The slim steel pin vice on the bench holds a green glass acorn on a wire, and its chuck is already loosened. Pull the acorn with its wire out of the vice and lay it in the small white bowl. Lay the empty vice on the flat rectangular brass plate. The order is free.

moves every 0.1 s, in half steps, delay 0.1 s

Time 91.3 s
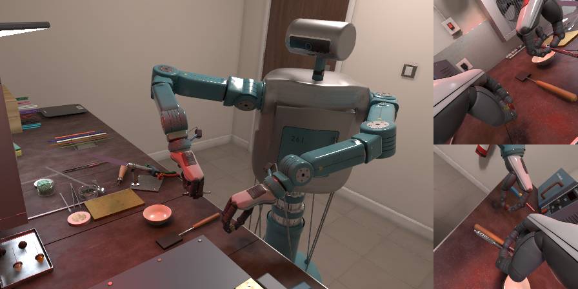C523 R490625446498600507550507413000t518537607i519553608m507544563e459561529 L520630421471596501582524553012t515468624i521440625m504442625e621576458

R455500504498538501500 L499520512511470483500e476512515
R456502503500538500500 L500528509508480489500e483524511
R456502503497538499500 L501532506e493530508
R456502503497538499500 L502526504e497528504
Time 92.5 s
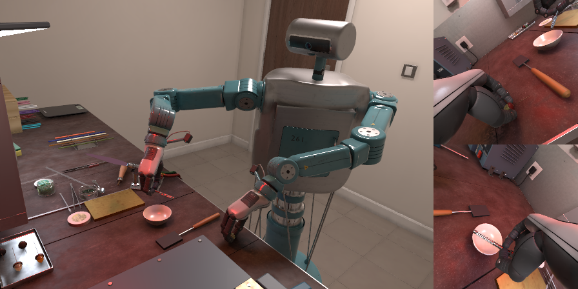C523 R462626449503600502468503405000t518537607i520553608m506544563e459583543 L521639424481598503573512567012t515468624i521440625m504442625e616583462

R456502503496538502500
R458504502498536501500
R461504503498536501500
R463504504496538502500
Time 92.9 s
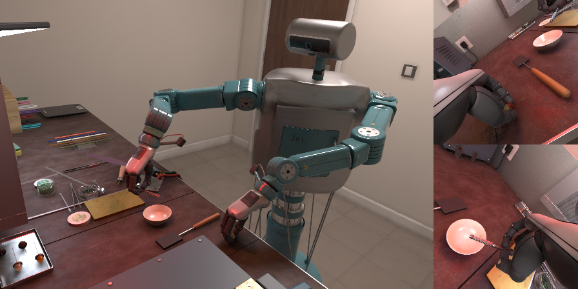C523 R452627450503600499440501420000t517537607i522553607m506544563e459583543 L521639424481598503573512567012t515468624i521440625m504442625e616583462

R468504504496538502500
R472504504499538503500
R474502503499538503500
R479502503499538503500t502505498
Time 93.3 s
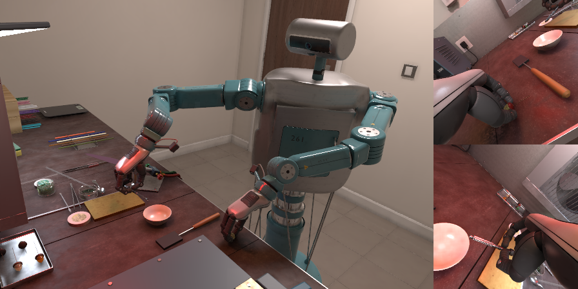C523 R445628450501600497420499440000t517537607i522553607m506544563e458578540 L521639424481598503573512567012t515468624i521440625m504442625e616583462

R483502502498538501500
R487502500498538501500e498432467
R489502501499536503500e501438461
R493502499499530503500e505456463
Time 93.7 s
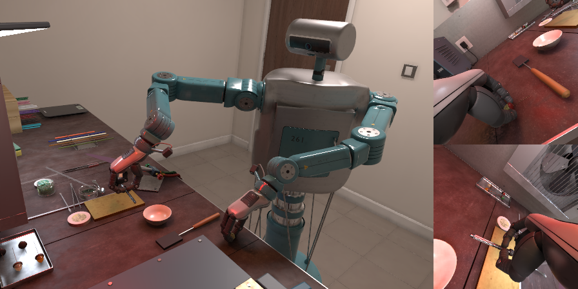C523 R442628451499600496408497462000t518537607i522553607m507544563e458567535 L521639424481598503573512567012t515468624i521440625m504442625e616583462

R497500499498522501500
R498500501
hold
R500498500500500500500
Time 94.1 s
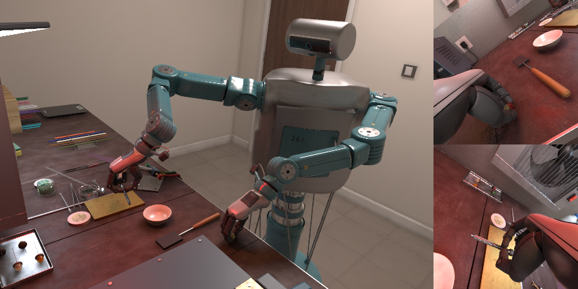C523 R441628450497600496403496474000t518537607i522553607m506544563e459561530 L521639424481598503573512567012t515468624i521440625m504442625e616583462

hold
Lt500493498i500504499m501502499
R498502501500504500500 Lt500497500i500501500m500501500
R496504502500510500500 Lt500501500i500499500m500499500
R495506503500518500500 Lt500501500i500499500
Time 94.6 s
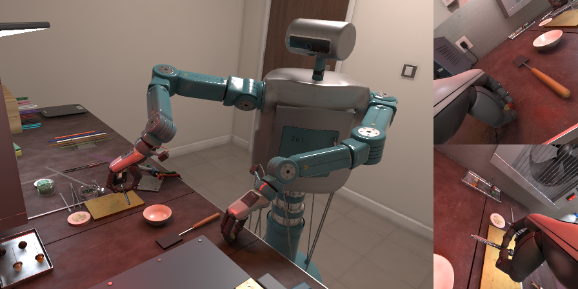C523 R441629451497600496403496477000t518537607i522553607m506544563e459560529 L521639424481598503573512567013t515469625i521439625m504441626e616583462

R494508506501524502500 Lt500502500i500498500m500498500
R492508507499530503500t503505497 Lt500502500i500498500m500497500
R490510507499534503500 L500498500t500505500i500495500m500494500
R489510506499536503500 L500488500t500506500i500496500m500494500
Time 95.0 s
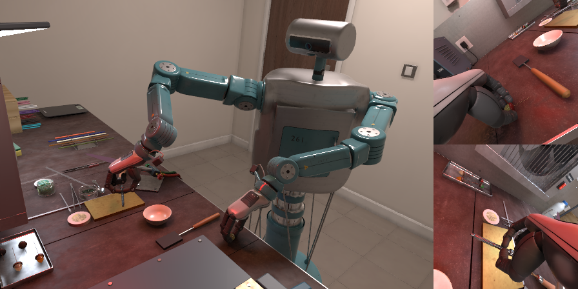C523 R439630452495600496400495499000t519537606i522553607m507544563e461556522 L521639424481598503573512567019t515471624i521436625m504438625e616583462

R489510506499536503500 L500474500t500503500
R490510507499536503500 L504450500t501500500e513486491
R490512507501536502500 L513430500500498500500
R491512505501534502500 L541428496499494498500
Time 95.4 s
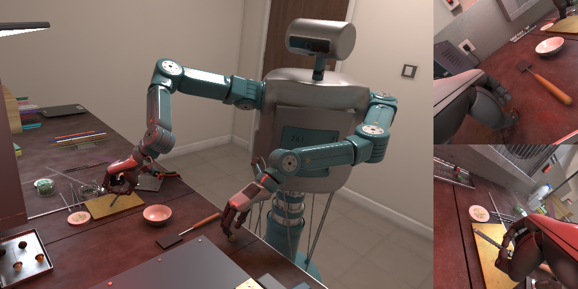C523 R437633453493600497403493522000t519537606i522553607m506544563e463554516 L521631424481598503573512567025t515474624i521434625m504433625e617581461

R491512505500534504500 L567438493497492495500
R492512507499534503500 L585452493496490493500
R492514507499532503500 L594462492498490492500e583464473
R489520506501522502500 L596468493498488492500e584464479
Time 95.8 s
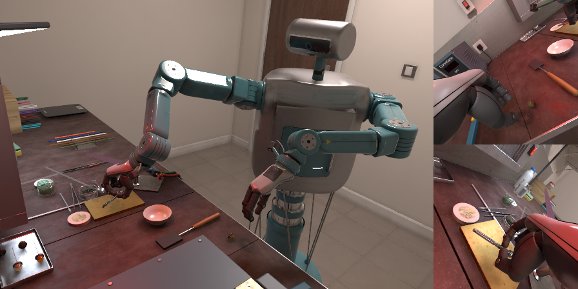C523 R435635455490600499412492546000t519537606i522553607m506544563e466554508 L536619423484599499569512572025t515473624i521434625m504433626e630573454

R488528507500512500500 L598468492498488492500e584466486
R489526506 L599468494497488490500
R494520506 L596470493497488490500
R497512504 L590472494498488492500
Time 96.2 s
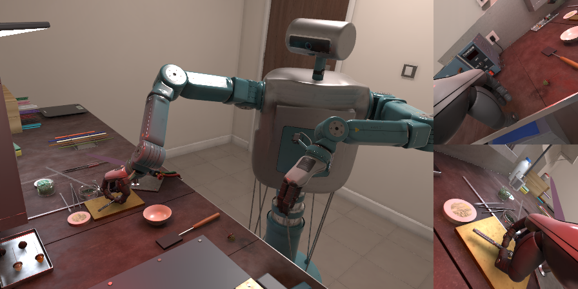C523 R433641456490600500416492553000t519537606i522553607m506544563e467557504 L560611421490599495562510578025t515473624i521434625m504433626e653565451

R498504501 L580476493498490492500
L559482495499494494500
L535490497500496496500e525484505
L515496499
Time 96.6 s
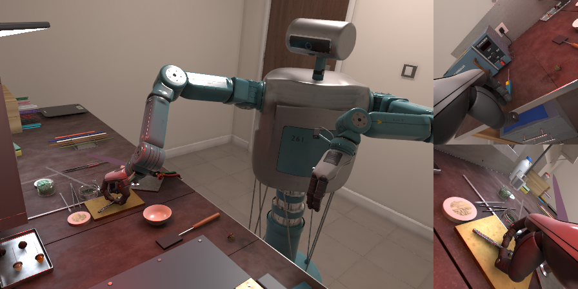C523 R433641456490600500416492553000t519537606i522552607m506544563e467557504 L572607420494600493558509581025t515473624i521434625m504433626e662562451

hold
hold
L500500500
Rt501505498i499495497
Rt500502499i499498499
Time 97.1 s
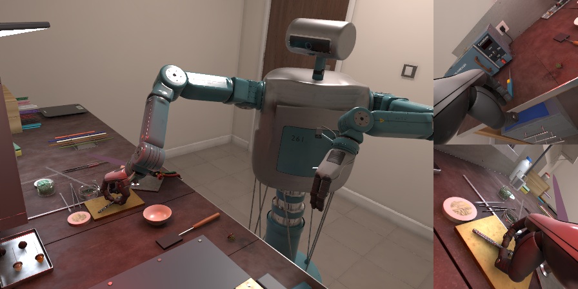C523 R433641456490600500416492553000t519537606i522552607m506544563e467557504 L573606419495600493558509581025t515473624i521434625m504433626e663561452

Rt500499500i500501500
Rt500498500i501501500
Rt500497500i501502500
Rt500497500i501503500
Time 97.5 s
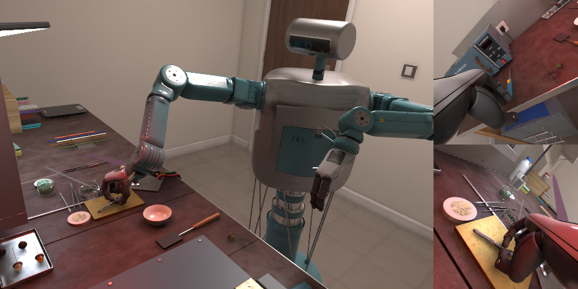C523 R433641456490600500416492553000t519535606i522554607m506544563e467557504 L573606419495600493558509581025t515473624i521434625m504433626e663561452

Rt500494500i500509500m500499503
Rt499492501i498512500m500500506
Ri496510501m500500507
Rt499497500m500500506
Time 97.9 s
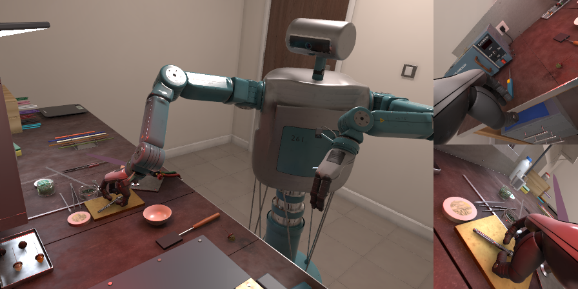C523 R433641456490600500416492553012t519527606i520565607m507544568e467557504 L573606419495600493558509581025t515473624i521434625m504433626e663561452

Rt499499500m500500505
Rt499500500i499501500m500500504
Ri499500500
hold
R500498500
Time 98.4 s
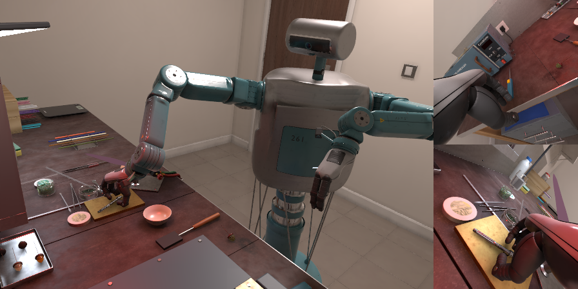C523 R433641456490600500416492553014t517527606i518567608m506544574e467557504 L573606419495600493558509581025t515473624i521434625m504433626e663561452

R501488497
R504474495
R513448491
R525432484500498500500
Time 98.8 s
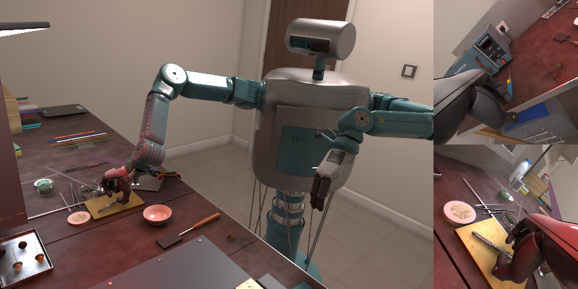C523 R434636455490600500416492553014t517527606i518567608m506544574e467555505 L573606419495600493558509581025t515473624i521434625m504433626e663561452

R549442478500486500500
R573464472499472498500
R585480468498464496500
R587488467498462496500
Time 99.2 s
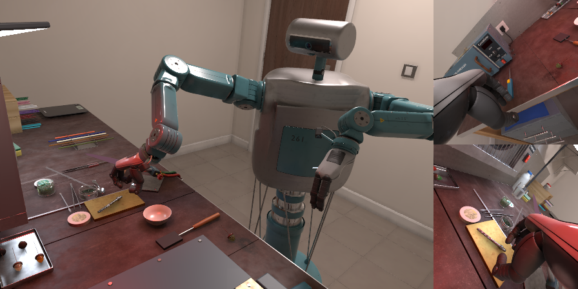C523 R446627450491600498409493541014t517527606i518567608m506544574e468550506 L573606419495600493558509581025t515473624i521434625m504433626e663561452

R589490467501464497500
R589490467500464496500
R589490467498464496500
R589492467498462496500
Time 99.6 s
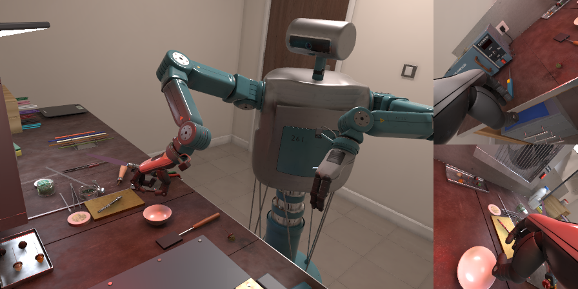C523 R467624442494600495401495511014t517527606i518567608m506544574e472545502 L573606419495600493558509581025t515473624i521434625m504433626e663561452

R589492467498462496500
R588492466500464496500
R587490467500464496500
R589492467498464496500
